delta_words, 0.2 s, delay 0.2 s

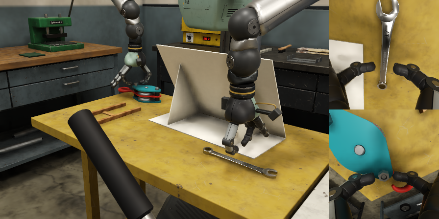R -123 345 1355, 0 100 0, -95 0 -32, 28, tips 0 -24 129, 23 101 131, 0 22 131, -23 100 131. L 195 359 749, 6 100 7, -67 9 -74, 28, tips 0 24 129, 23 -100 131, 0 -22 131, -23 -103 129. Base. Camera 1263, 0 32 95, 100 0 0

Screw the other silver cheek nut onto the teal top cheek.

R left 1 ccw 5 close 1t500500500i500502499m500501499r500503498 L right 0 open 1t500500500i500497497m500500500r500500500 B500500500
